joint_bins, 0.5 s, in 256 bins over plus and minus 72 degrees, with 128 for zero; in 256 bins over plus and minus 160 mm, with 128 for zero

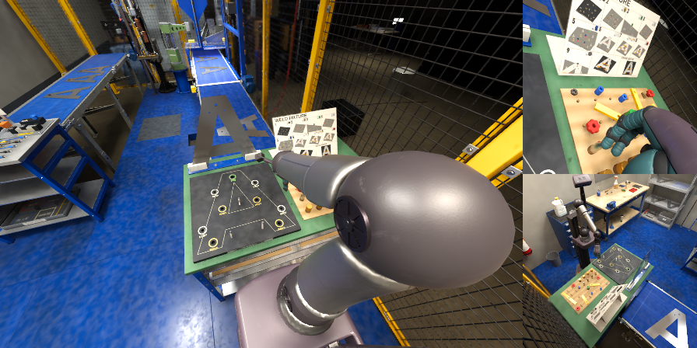R joints 4 -1 -4 127 -46 32 75, 421 -109 222, 0 0 -100, 68 -74 0, 38, tips 15 21 124, 24 74 125, 6 74 125, -10 40 66, -21 39 60. Torso joints 722. Base. Camera 18 131 758, 66 -20 -72, -29 -96 0

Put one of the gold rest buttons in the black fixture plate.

156 143 121 133 142 87 80 102 128 128 128 128 128 128 128 128 128 128 128 128 128 128 128 128 128 128 128
